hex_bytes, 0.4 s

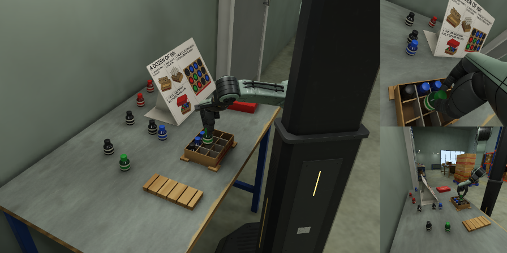R 61 715 1044, 0 100 1, -28 -1 96, 8, tips 20 38 149, 21 75 150, 8 54 75, -14 52 67. Base. Camera 842, -1 56 83, 100 1 0

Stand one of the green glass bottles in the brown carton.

7FA7F28387F4819801FFF800800800800800800800800800800800800800800800
